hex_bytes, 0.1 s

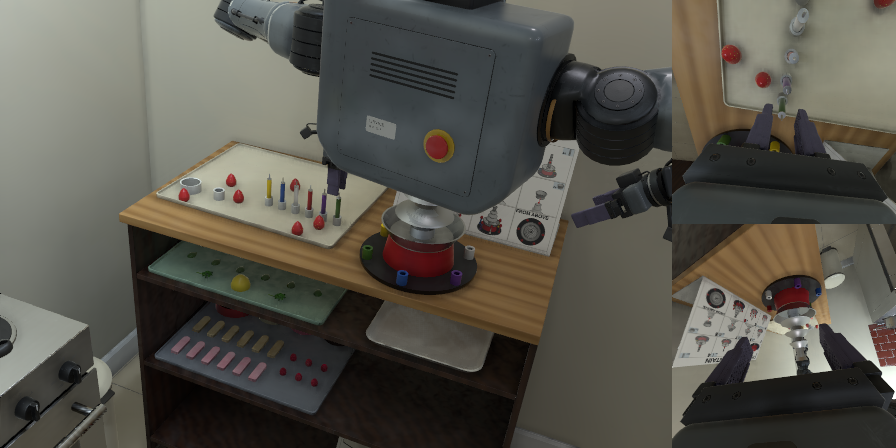R 542 591 1178, -58 64 50, -65 0 -76, 94. L 56 752 1539, 0 100 0, 41 0 91, 32. Base. Camera 861, 4 49 87, 100 -7 0

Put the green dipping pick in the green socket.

8008008008008008000007E77FE87F800800800A7C800800800
